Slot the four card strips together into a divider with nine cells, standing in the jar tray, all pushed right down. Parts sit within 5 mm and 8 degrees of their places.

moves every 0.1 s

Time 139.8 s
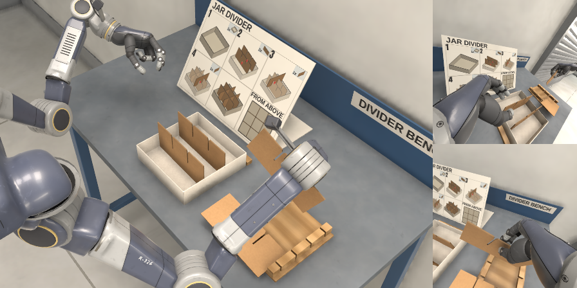C545 R541713444466587536574501568000t515539624i524552626m506554625r490543556l478542551e488716373 L456709528538553424410503457030t515476624i524431626m506431625r490460566l479461559e390727498

R490495498507500507500 L502494488493496498500
R490496499507500507500 L503494487493497498500
R490497499507500507500 L505496484493497498500
R490498499508500507500 L507497482494497498500
R490497499508500507500 L509498480495497497500
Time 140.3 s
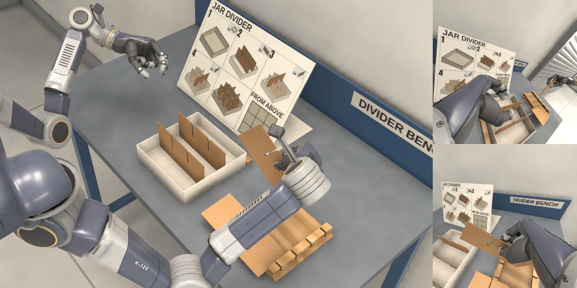C545 R536712444457577546574501568000t515539624i524552626m506554625r490543556l478542551e485720373 L459707521544543421413500451030t515476624i524431626m506431625r490460566l479461559e390731491

R490497499507500507500e494505498 L511499479496497497500
R490497499507500506500 L511500479496497497500
R490497500507500507500 L511500479496498497500
R490497500508500507500 L511500479496498497500
R490497500508500507500 L512499480496497497500
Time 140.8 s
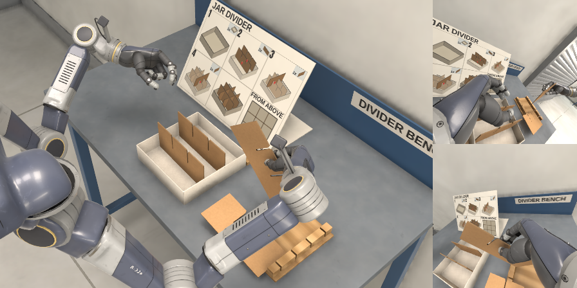C545 R530710444447562558574500568000t515539624i524552626m506554625r490543556l478542551e481724372 L466706508551533420415501447030t515476624i524431626m506431625r490460566l479461559e388736481

R490497500507500507500 L512499479496497497500
R490497500507500507500 L511498479496497496500
R490497499508500507500 L511499478496498496500
R490498499507500507500 L511499478495498497500
R490498500507500507500 L512499479495497497500
